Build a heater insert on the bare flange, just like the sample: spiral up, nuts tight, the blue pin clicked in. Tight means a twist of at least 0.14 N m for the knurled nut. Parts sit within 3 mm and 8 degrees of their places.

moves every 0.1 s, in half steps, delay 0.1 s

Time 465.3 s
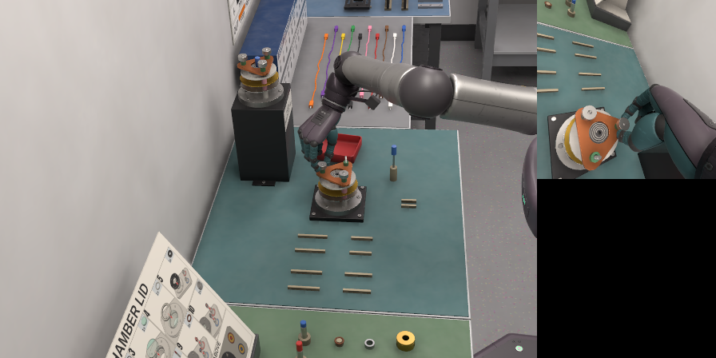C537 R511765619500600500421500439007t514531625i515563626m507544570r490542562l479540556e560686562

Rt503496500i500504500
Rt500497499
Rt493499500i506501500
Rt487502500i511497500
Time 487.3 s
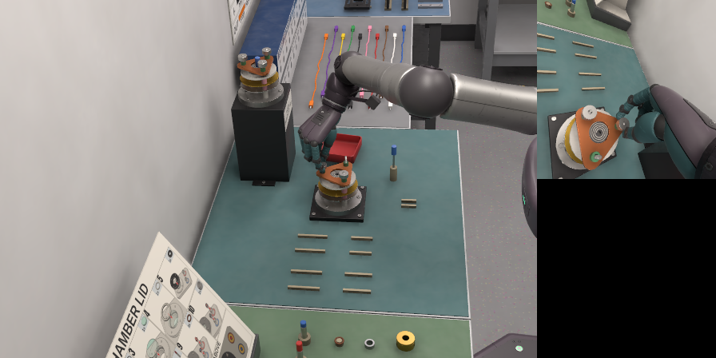C537 R511765619500600499421499439001t504536625i525559626m506545570r490541563l479541556e560686562

Rt511509497i495491496
Rt511510497i495491496
Rt511511496i495490496
Ri496489496
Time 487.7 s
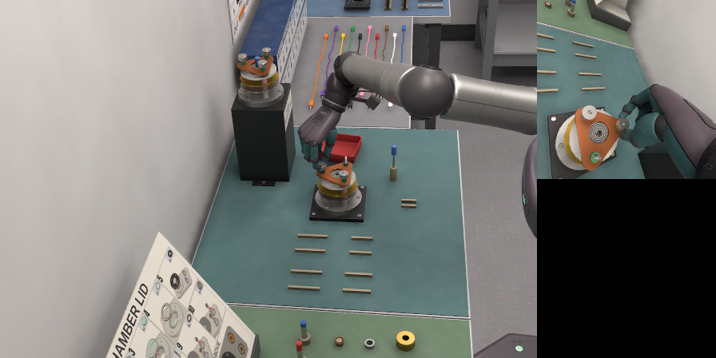C537 R511765619500600499421499439005t509533625i520561625m506545570r490541563l479541556e560686562

Rt510513496i497489496
hold
Rt503499500i498502500
Rt502496499i499505500
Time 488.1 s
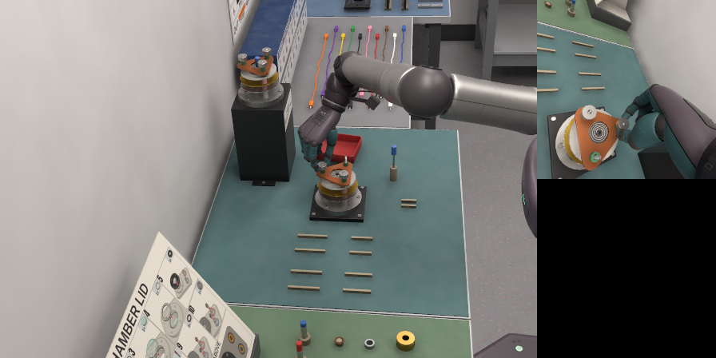C537 R511765619500600500421500439007t515532625i516562625m506545570r490541563l479541556e560686562

Rt501496500i499505500
Rt497497500i503503500
Rt490501500i509500500
Rt486505500i513495500
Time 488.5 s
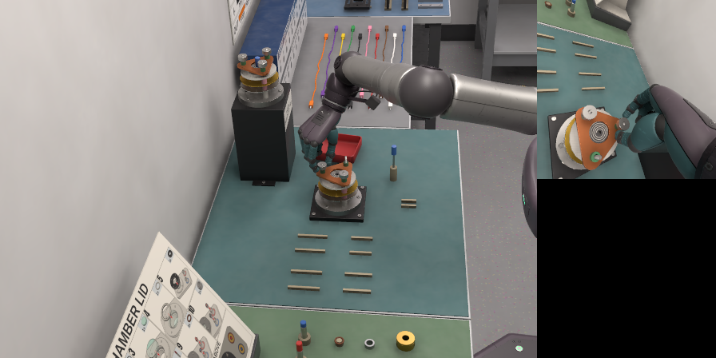C537 R511765619500600500421500439013t512528625i519567625m506545570r490541563l479541556e560686562

Rt488507500i512493500
Rt496508499i505492499
Rt504511499i497490498
Rt510513499i494488497
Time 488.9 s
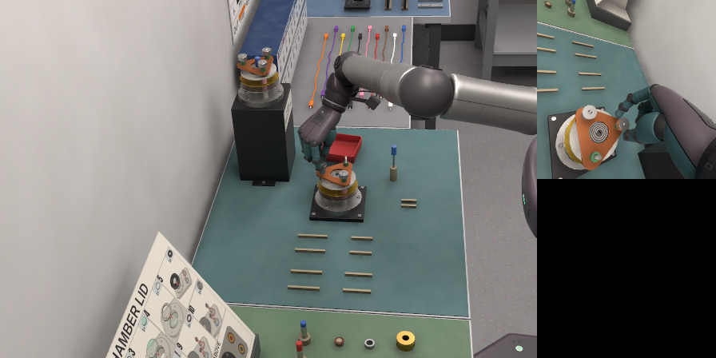C537 R511765619500600500421500439000t502537625i528558625m506545570r490541563l479541556e560686562

Rt511508500i494491498
Rt511507499
Ri495492497
Rt511508498i495492496
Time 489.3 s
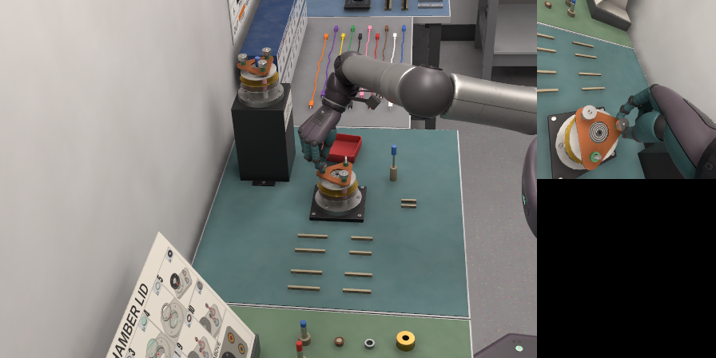C537 R511765619500600499421499439001t505536625i525558626m506545570r490541563l479541556e560686562

Rt511509497
Rt512510497i495491496
Rt512511496i496490496
Ri495489496
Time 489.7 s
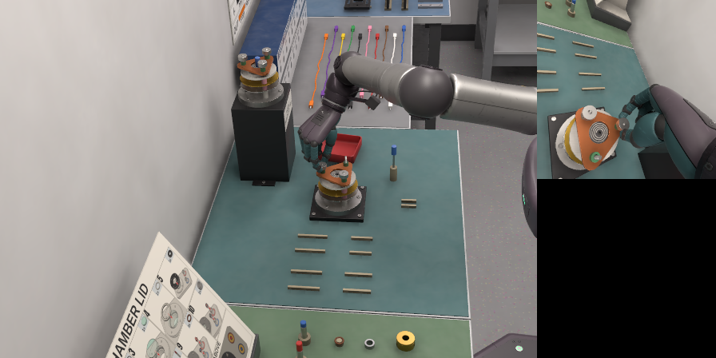C537 R511765619500600499421500439005t509533625i520561625m506545570r490541563l479541556e560686562

Rt510513496
Rt505500500i497501500
Rt503498500i499504500
Rt503496500i500505500
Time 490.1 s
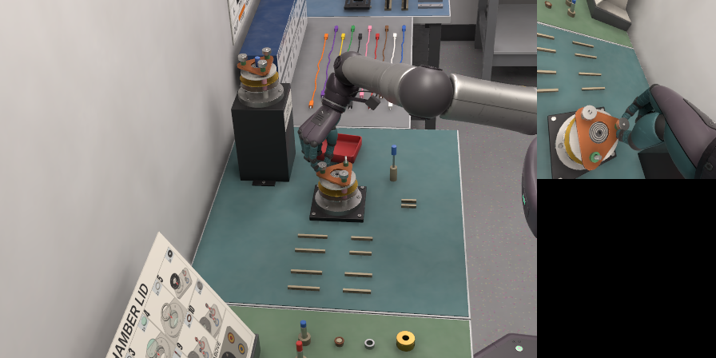C537 R511765619500600500421500439009t514530625i515563626m506545570r490541563l479541556e560686562

Rt499497499i501504499
Rt493499500i507501500
Rt487504500i511497500
Rt486507500i513494500
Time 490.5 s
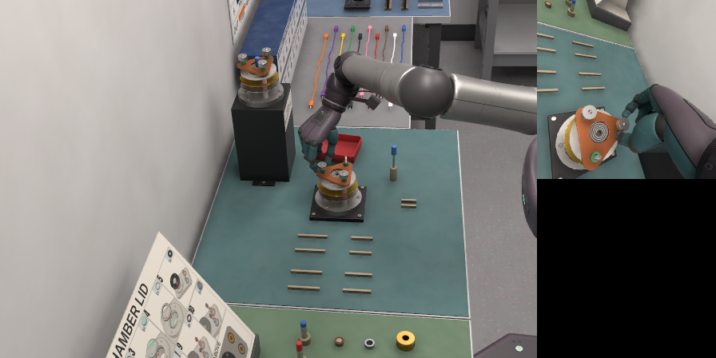C537 R511765619500600500421500439012t509528625i522566625m506545570r490541563l479541556e560686562

Rt492508500i508493500
Rt501510499i501491499
Rt509512498i495488497
Rt510512498i493488496
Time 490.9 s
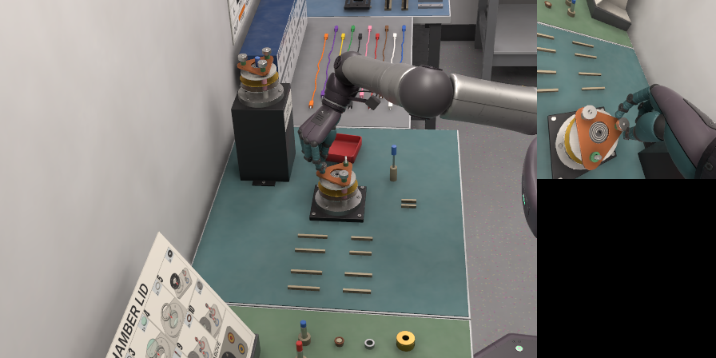C537 R511765619500600500421500439000t503538625i528557625m506545570r490541563l479541556e560686562

Rt511507499i495492497
Ri495492497
Rt511507499i495492497
Rt512508498
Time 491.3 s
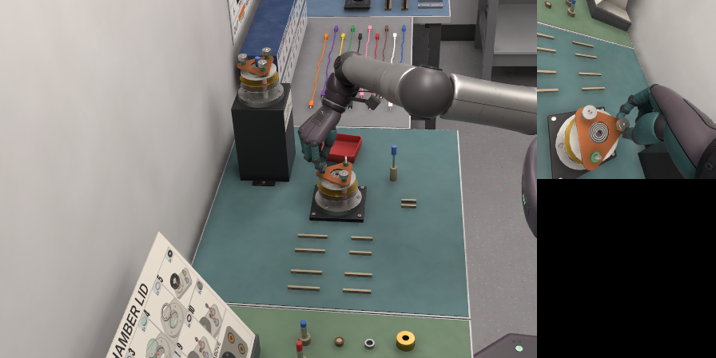C537 R511765619500600499421499439001t504536625i525558625m506545570r490541563l479541556e560686562

Rt513509497i495492496
Rt513511496i495491496
Ri495490496
Rt511513496
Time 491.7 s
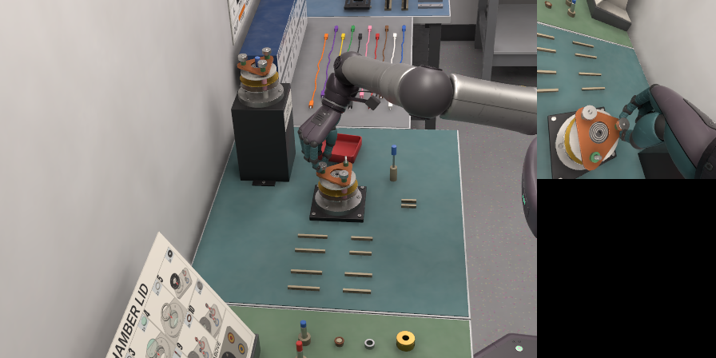C537 R511765619500600499421500438006t509532625i519561625m506545570r490541563l479541556e560686562

Rt510514496
Rt505499500i498502500
Rt504496500i498505500
Rt502496500i499505500
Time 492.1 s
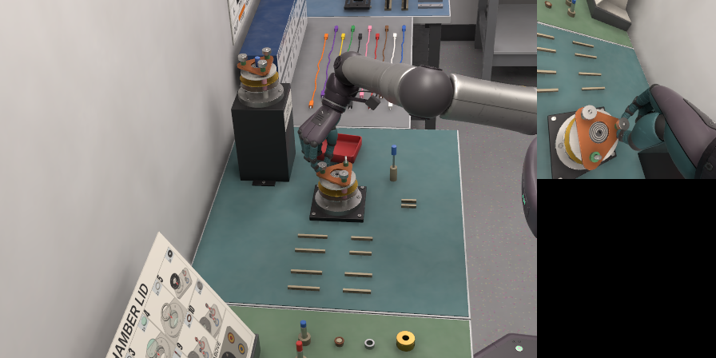C537 R511765619500600500421500439009t515530625i515564625m506545570r490541563l479541556e560686562

Rt496498500i504503500
R502500501t489502500i510499500
Rt486506500i513495500
Rt489508499i510493499
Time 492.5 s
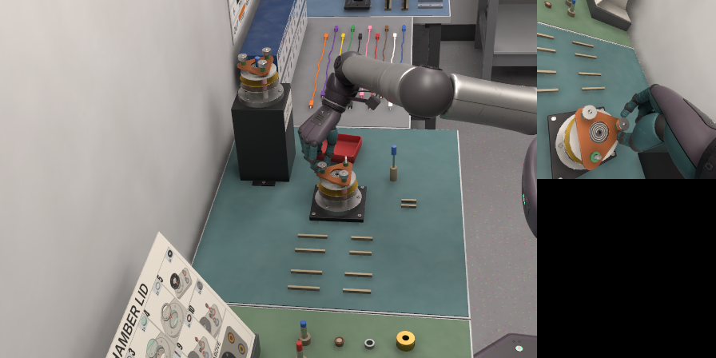C537 R511765619500600500421500439010t505530625i525565626m506545570r490541563l479541556e560686562

Rt497509499i503492499
Rt506511499i497490498
Rt510512499i494488497
Rt511507500i495491498
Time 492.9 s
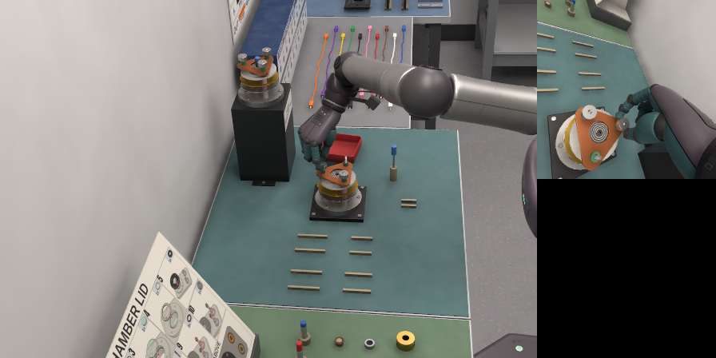C537 R511765619500600500421500439000t503538625i527557625m506545570r490541563l479541556e560686562

Ri495492497
Rt511507499
Rt512508498i495492496
Rt513509497i495492496
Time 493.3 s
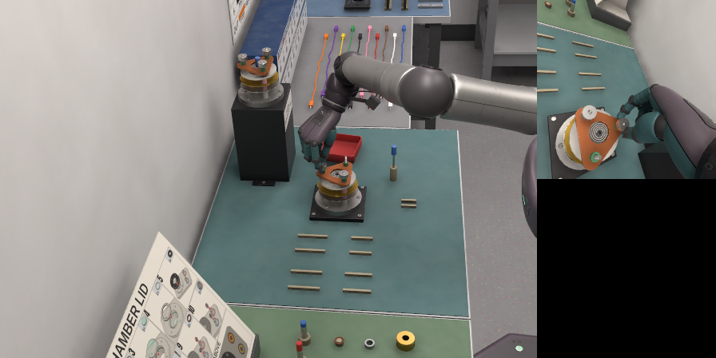C537 R511765619500600499421500439001t505536625i525559625m506545570r490541563l479541556e560686562

Ri495491496
Rt513511496i495490496
Ri496489496
Rt511513496
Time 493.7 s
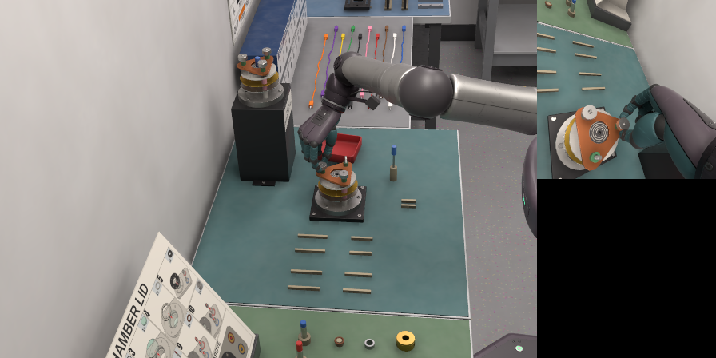C537 R511765619500600500421500438006t509532625i518561625m506545570r490541563l479541556e560686562

Rt506500500i497502500
Rt505497500i498505500
Rt504496500i498505500
Rt499497500i502503500
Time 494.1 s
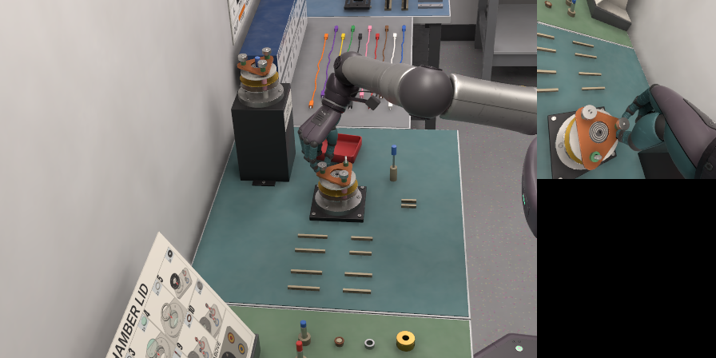C537 R511765619500600500421500439011t515529625i515565625m506545570r490541563l479541556e560686562

Rt492500500i508500500
Rt487504500i513496500
Rt487507500i512494500
Rt493508499i506493499
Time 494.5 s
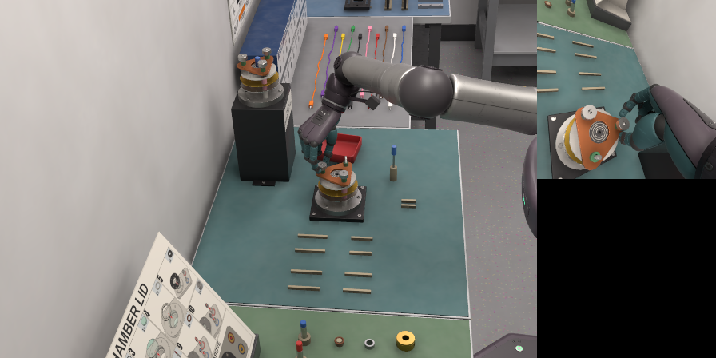C537 R511765619500600500421500439008t503531625i527563625m506545570r490541563l479541556e560686562

Rt503510499i499491498
Rt509512499i494488497
Rt510512499i494488497
Rt510507500i495492498
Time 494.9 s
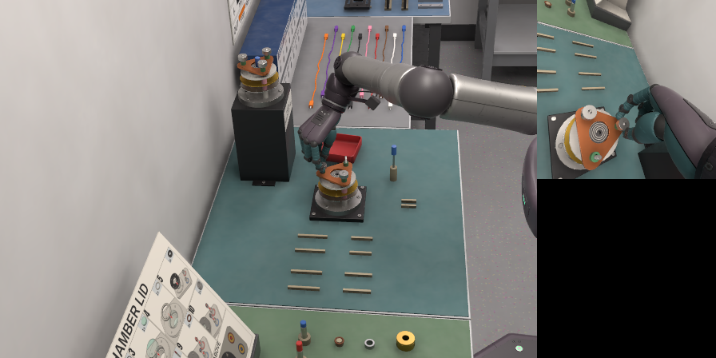C537 R511765619500600500421500439000t503538625i527557625m506545570r490541563l479541556e560686562

Rt511507499
Rt512507498i495492496
Rt512508497i495492496
Rt513509497i495492496
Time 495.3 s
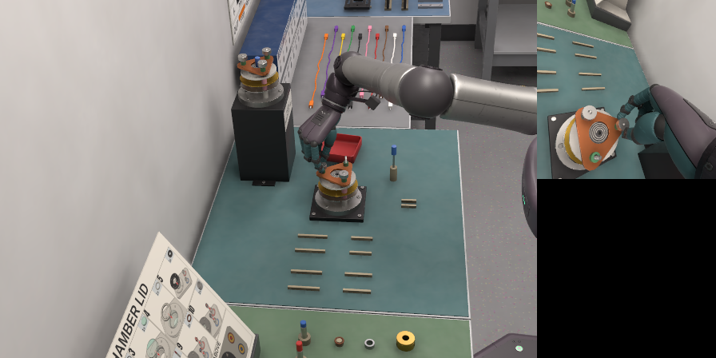C537 R511765619500600499421499438002t505535625i523559625m506545570r490541563l479541556e560686562

Rt513511496i495491496
Ri495490496
Rt511513496
Rt510514496
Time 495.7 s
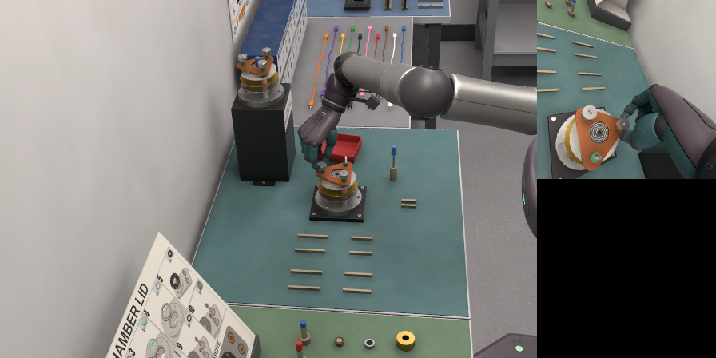C537 R511765619500600499421500438006t511532625i516561625m506545570r490541563l479541556e560686562

Rt506498500i499503500
Rt505496500i499506500
Rt502496500i500505500
Rt494498500i505502500
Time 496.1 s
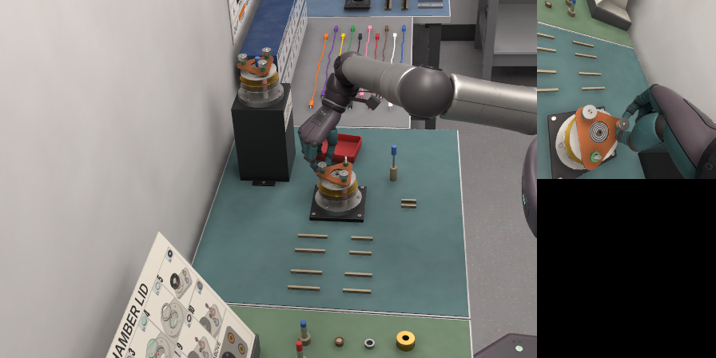C537 R511765619500600500421500439012t516529625i515566625m506545570r490541563l479541556e560686562

Rt488502500i511498500
Rt486506500i513494500
Rt490508500i509493500
Rt499510499i502492499
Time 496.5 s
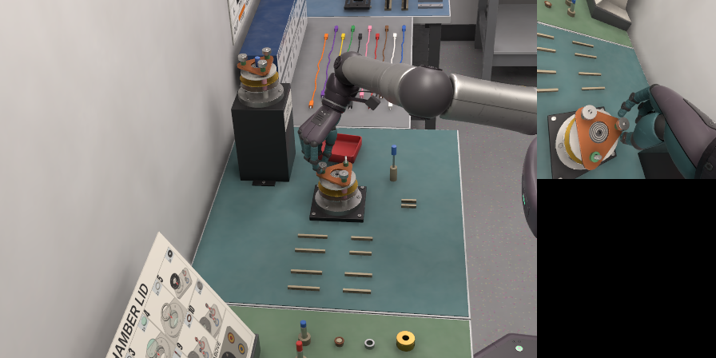C537 R511765619500600500421500439006t501532625i529562625m506545570r490541563l479541556e560686562

Rt507512499i496489498
Rt511513498i494488496
Rt511507499i495492497
hold
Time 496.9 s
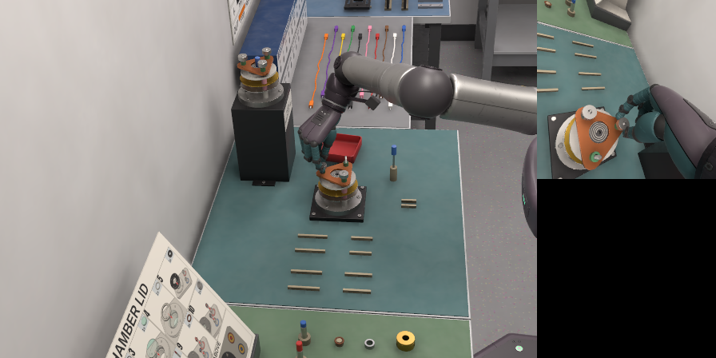C537 R511765619500600500421500439000t503538625i527557625m506545570r490541563l479541556e560686562

Rt511507499i495492497
hold
Rt512508498i495492497
Rt512509497i495492496
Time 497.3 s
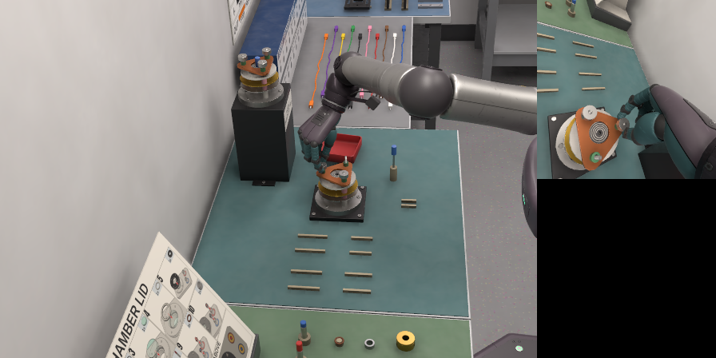C537 R511765619500600499421499438001t504536625i524559625m506545570r490541563l479541556e560686562

Rt513510497
Ri496491496
hold
Rt505498500i498502500
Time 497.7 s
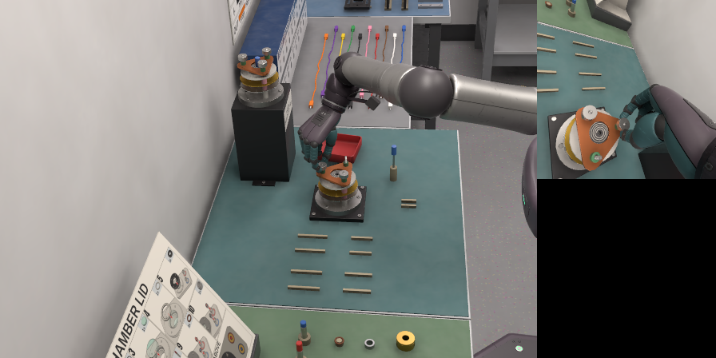C537 R511765619500600499421500438005t508533625i518561625m506545570r490541563l479541556e560686562

Rt504495500i500505500
Rt503495500i501505500
Rt498498500i504503500
Rt492502500i507499500
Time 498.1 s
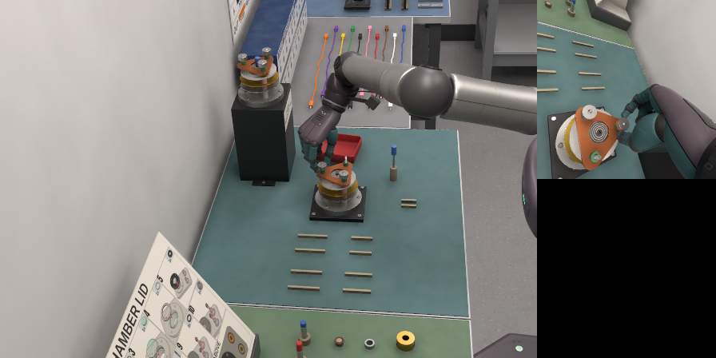C537 R511765619500600500421500439012t511528625i520566625m506545570r490541563l479541556e560686562

Rt490505500i510495500
Rt491506500i508494500
Rt497507500i503493500
Rt505510499i497490498
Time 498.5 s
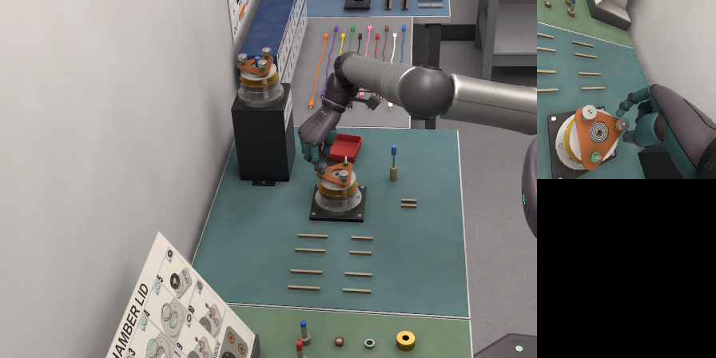C537 R511765619500600500421500439004t500534625i530560625m506545570r490541563l479541556e560686562

Rt510513498i493488496
Rt512508499i494491497
hold
Ri496492497
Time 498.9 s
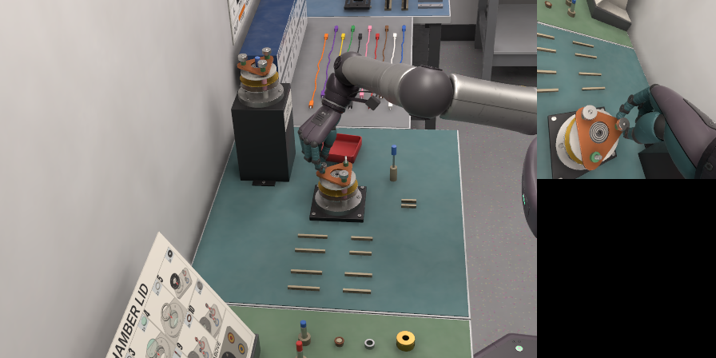C537 R511765619500600499421499438000t503537625i526558625m506545570r490541563l479541556e560686562

hold
Rt511508499
hold
Ri497491496
Rt511508498
Ri496491496
Rt508510497i497489496
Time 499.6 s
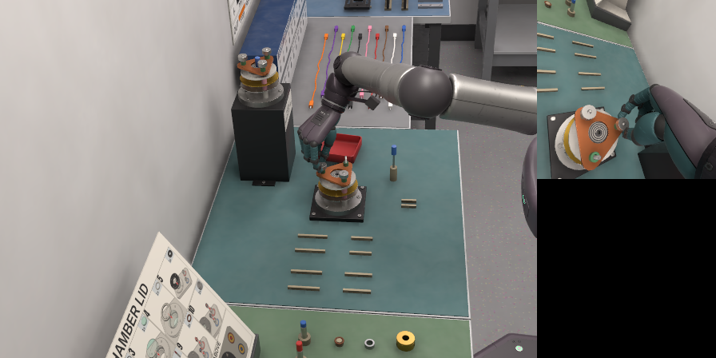C537 R511765619500600499421499438001t504537624i523560625m506545570r490541563l479541556e560686562

Rt505505499i499494498
Rt501497501i502501500
Rt500494501i503504500
Rt502493501i501505500
Rt506494500i497505500
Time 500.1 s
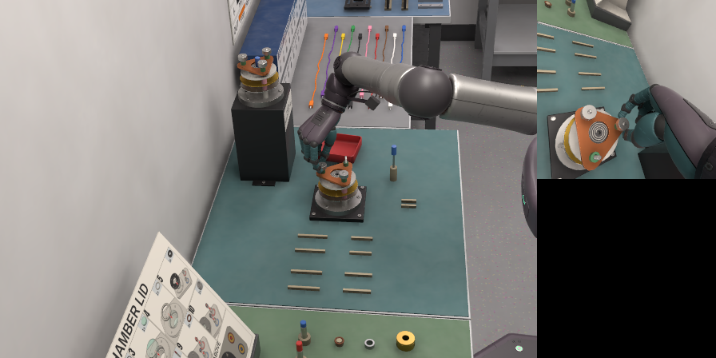C537 R511765619500600499421499439005t504533624i525562625m506545570r490541563l479541556e560686562

Rt509495500i493504500
R502500501t509497500i492502500
Rt499500500i501500500
Rt501499500i497500500m500499503r500500502l500499501
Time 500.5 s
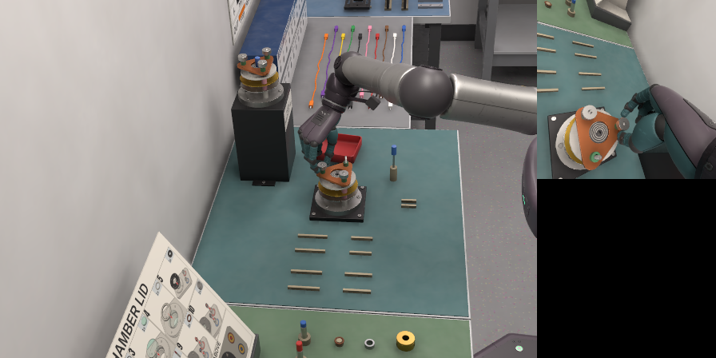C537 R511765619500600500421500439013t513528625i518567625m506545570r490541563l479541556e560686562

Rt503499500i497500500m500499504l500498503
Rt504504500i495502500m500498504r500499503l500498504
Rt502507500i498497500m500499502
Rt501506500r500500501
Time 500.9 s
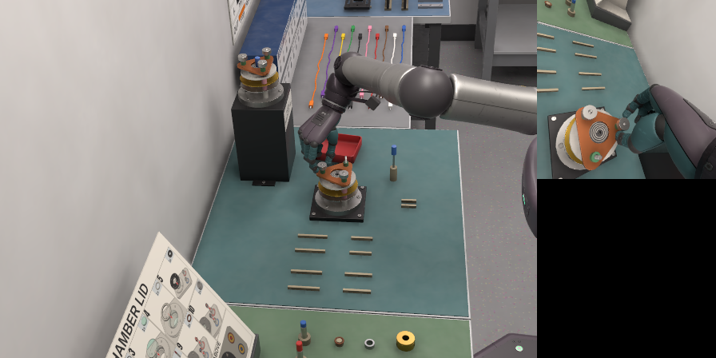C537 R511765619500600500421500439011t515529625i515568625m506544574r490540565l478539559e560686562

Rt501501499i500496500
Ri500495500
Rt501510497i501493498l500500499
Rt502523493i503482494m500500497r500500497l501501498
Rt504533487i505473488l501501497
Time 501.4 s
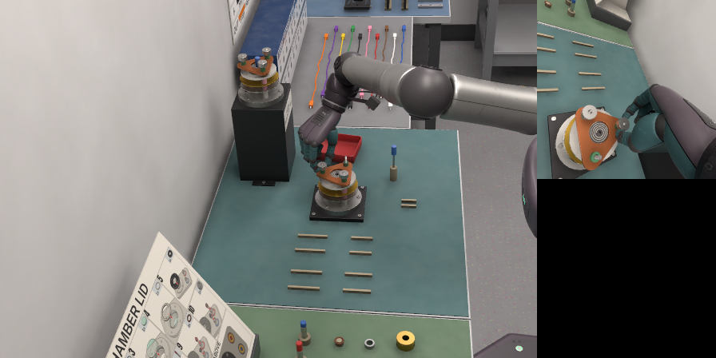C537 R511765619500600500421500439007t514532624i515563625m506544573r490540565l479539559e560686562

Rt504533486i505473487m500500497r500500497
Rm500500497r500500497l501500498
Ri504473488m500500497r500500497l500500498
Rt505531487i504474489m500500497l500500498
Rt504523491i502482493m500500497r500500497l500500498
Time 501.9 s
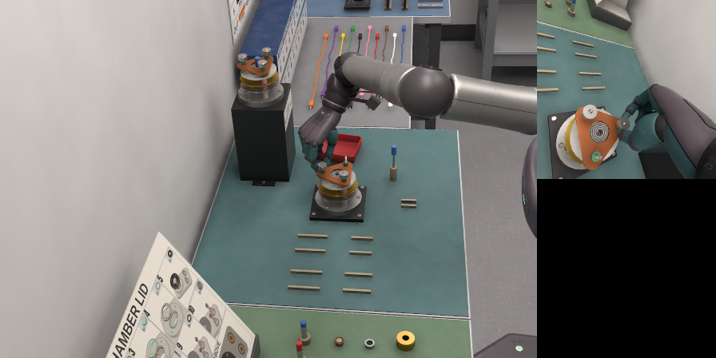C537 R511765619500600500421500439005t513533624i517562625m506544569r490540561l479540555e560686562

Rt503516495i501488496m500500497l500501498
Ri502489496m500500497r500501497l500501498
Rt503518494i502486495m500500497l500501498
Rt503521493i503483494l500501498
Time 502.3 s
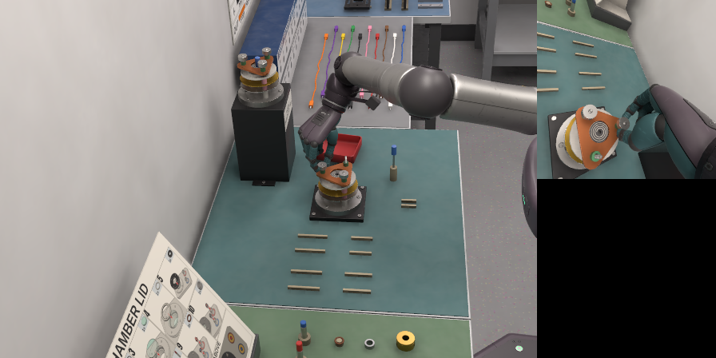C537 R511765619500600500421500439006t514533624i515564625m507544565r490541558l479541553e560686562

Rt504524491i504480493m500501498r500501499
Rt504527489i504477491l500501499
Rt504530487i504474489r499501499
Rt505532486i504473488r499501499
R502498501
hold
Rt506531487i505474489
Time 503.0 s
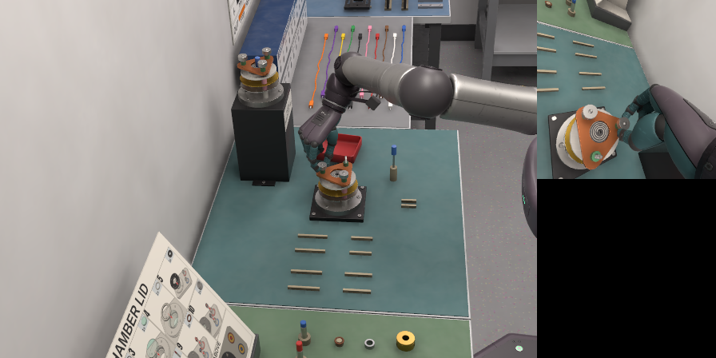C537 R511765619500600500421500439006t513533624i515563625m507545563r490542556l478542551e560686562

Rt505527489i504477491
Rt505528489
Ri505476490
Rt505529488i505475490
Rt505530487i502474489
Rt507530487i492479490
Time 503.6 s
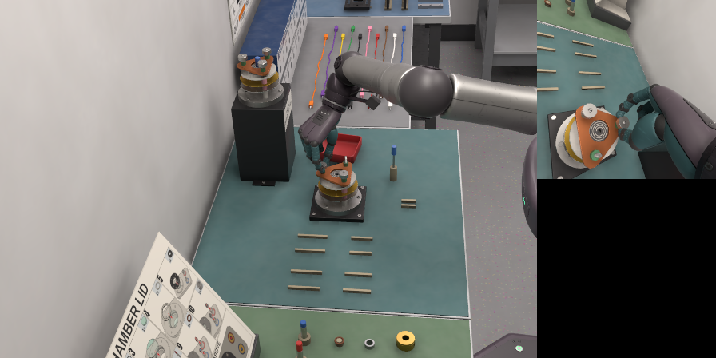C537 R511765620500600499421500439001t509536623i528558624m507545563r490542556l478542551e560686562

Rt509529487
R498498506i501475488
R500498506
R502498505
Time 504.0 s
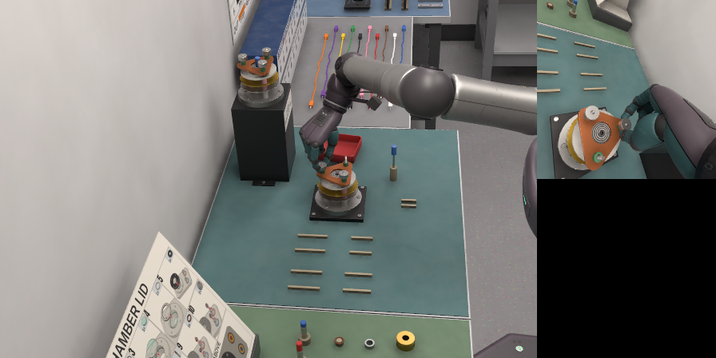C537 R512765619500600499421500438004t509534624i518561625m507545563r490542556l478542551e560686562

hold
hold
hold
R501498504500502500500
R501498504500506500500
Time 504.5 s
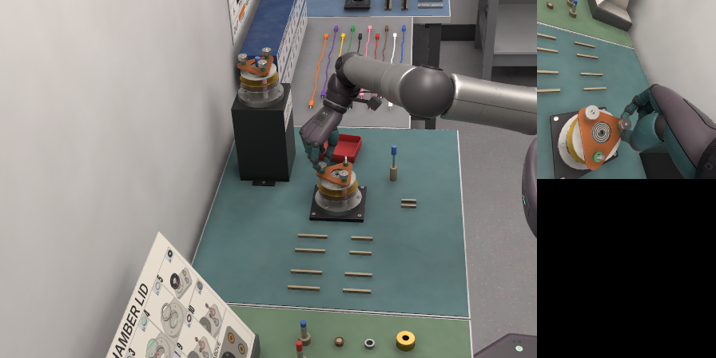C537 R512765619500600499421500439004t509534624i518561625m507545563r490542556l478542551e560686562

R501498504499508502500
R502498505501510503500
R501498504502510501500
R501498504502510501500
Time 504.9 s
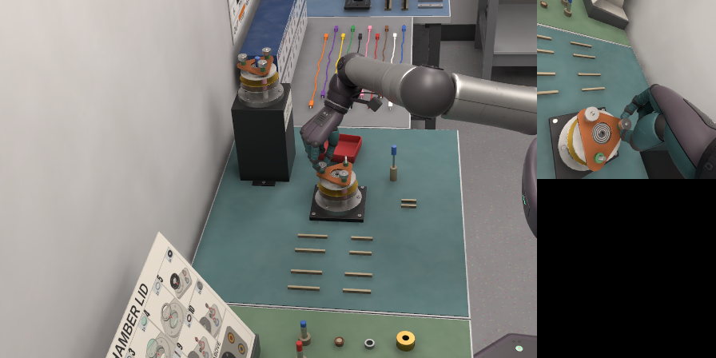C537 R512765619500600499418499443004t508534624i518561625m507545563r490542556l478542551e560685560

R501498504500510500500
R501498504500510500500
R501498504500510500500
R501496504502512501500
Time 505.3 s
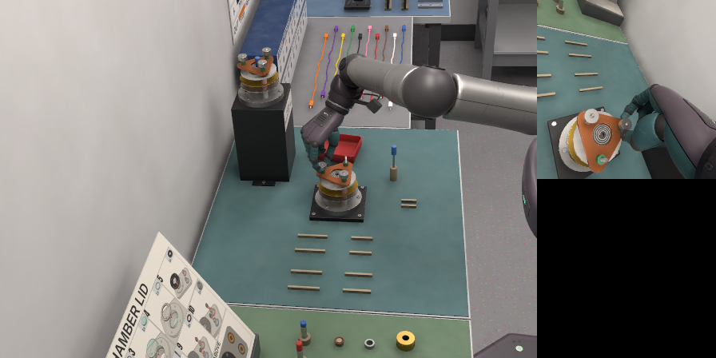C537 R512765619500600499415499447003t507534624i518561625m507545563r490542556l478542551e561685559

R502496505502512501500
R502498505502510501500t512530487
R500498506500510500500
R500496506500510500500
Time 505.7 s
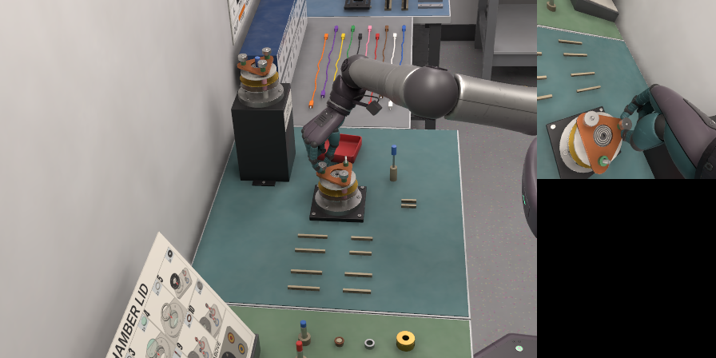C537 R512765619500600499412500452003t507535623i519561625m507545563r490542556l478542551e561684558

R501496504499510502500
R502498505501510503500
R502498505502512501500
R502498505502512501500
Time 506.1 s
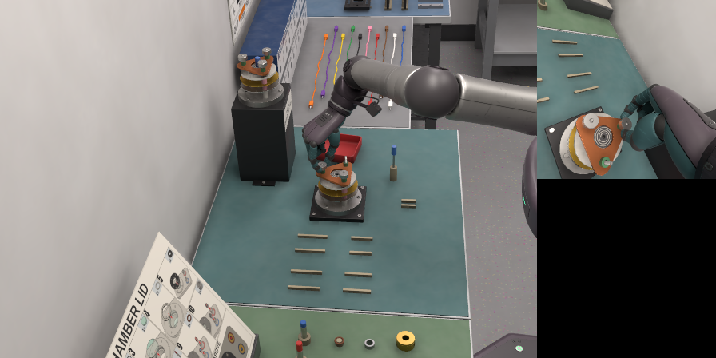C537 R512765619499600499410499457003t507535623i519561625m507545563r490542556l478542551e562683557

R502496505500512500500t514530487
R502496505500510500500
R502498505500510500500
R502498505502510501500
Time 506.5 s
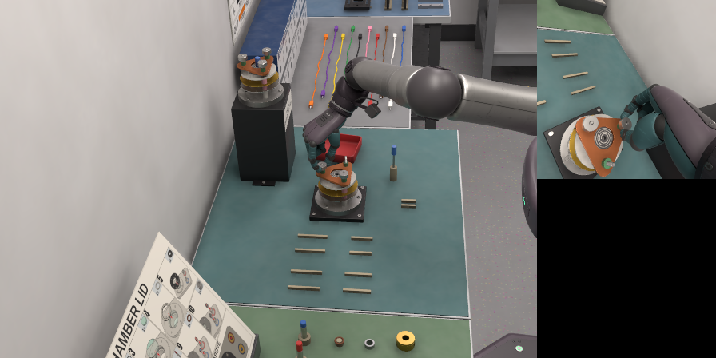C537 R512765619500600499407499463003t508535624i519561625m507545563r490542556l478542551e562683555

R502498505502510501500
R502498505502512501500
R502498505500512500500
R502498505500512500500
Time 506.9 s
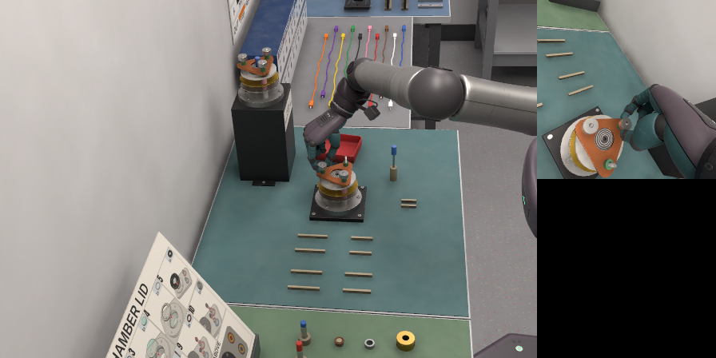C537 R512765618499600499405499469003t508535624i519561625m507545563r490542556l478542551e563682554

R502498505500510500500
R502498505500508500500
hold
hold
